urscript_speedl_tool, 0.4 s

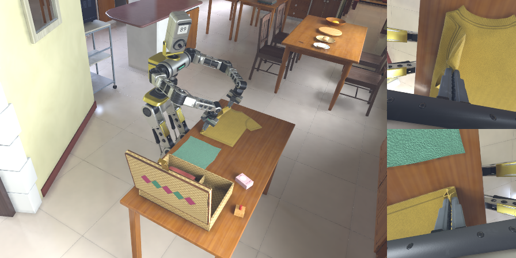R 177 1238 1670, -27 95 15, -83 -31 47, 4. L 367 1190 1908, -27 95 15, 83 31 -46, 3. Base. Camera 1287, 5 60 80, 100 -8 0

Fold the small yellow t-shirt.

speedl(in_tool([0.000, -0.026, 0.012, -0.15, 0.00, 0.00]), a=5) # right
rq_move(250) # right
speedl(in_tool([0.001, 0.095, 0.049, 0.16, 0.00, 0.00]), a=5) # left
rq_move(251) # left
set_base([0.000, 0.000, 0.000])
